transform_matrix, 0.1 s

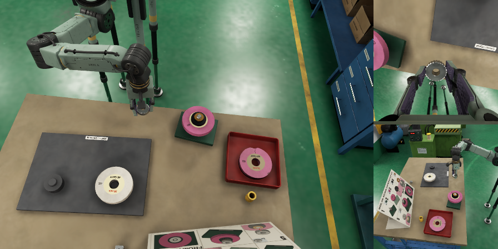R 618 329 137, 0 0 -100, 35 -94 0, 44. Camera 1104 543 951, -49 -5 -87, -22 97 7
matrix: 0.936 0.353 0.000 0.618 0.353 -0.936 0.000 0.329 0.000 0.000 -1.000 0.137; gripper: 0.044

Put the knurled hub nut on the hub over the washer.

matrix: 0.886 0.463 0.000 0.613 0.463 -0.886 0.000 0.360 0.000 0.000 -1.000 0.144; gripper: 0.035
